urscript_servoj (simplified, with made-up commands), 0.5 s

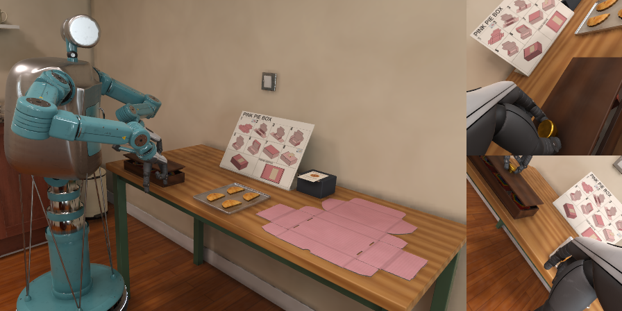R joints 59 82 -70 118 92 -41 -26, 411 -301 103, 0 0 -100, 58 82 0, 53, tips 15 0 124, 15 93 126, 7 43 74. L joints 70 26 -96 134 27 -115 118, 359 92 87, 0 0 -100, -95 -31 0, 10, tips 16 -29 124, 15 -63 125, 7 -45 63. Torso joints 290. Base. Camera 532 -1520 562, 11 96 -28, 99 -10 4
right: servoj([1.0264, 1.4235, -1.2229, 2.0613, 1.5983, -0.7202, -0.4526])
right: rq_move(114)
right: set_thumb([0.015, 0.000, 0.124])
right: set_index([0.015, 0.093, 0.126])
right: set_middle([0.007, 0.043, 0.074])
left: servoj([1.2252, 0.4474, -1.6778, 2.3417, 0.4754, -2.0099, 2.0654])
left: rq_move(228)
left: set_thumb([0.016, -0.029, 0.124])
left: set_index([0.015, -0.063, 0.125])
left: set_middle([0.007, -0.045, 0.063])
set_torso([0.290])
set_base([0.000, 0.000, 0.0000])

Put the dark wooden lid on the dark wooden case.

right: servoj([1.0281, 1.4258, -1.2214, 2.0645, 1.5990, -0.7217, -0.4510])
right: rq_move(113)
right: set_thumb([0.015, -0.001, 0.124])
right: set_index([0.015, 0.093, 0.125])
left: servoj([1.2710, 0.4851, -1.7040, 2.3499, 0.5379, -1.9119, 2.0793])
left: rq_move(255)
left: set_thumb([0.016, -0.040, 0.121])
left: set_index([0.017, -0.054, 0.122])
set_base([0.000, 0.000, 0.0001])
